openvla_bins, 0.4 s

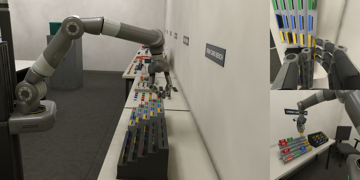R 140 17 1267, 14 96 24, 99 -12 -11, 0, tips 0 -12 176, 30 9 178, 0 9 177, -30 9 178. Base. Camera 567, 2 -97 -26

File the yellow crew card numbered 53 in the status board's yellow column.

128 132 130 128 128 128 1 128 128 128 128 128 128 128 128 128 128 128 128 128 128 128
